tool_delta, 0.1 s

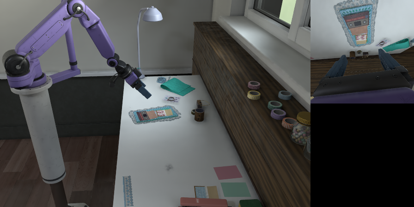R -54 598 1189, 61 77 18, -28 0 96, 94. Camera 743, 0 49 87, 100 1 0

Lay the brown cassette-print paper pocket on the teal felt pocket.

done
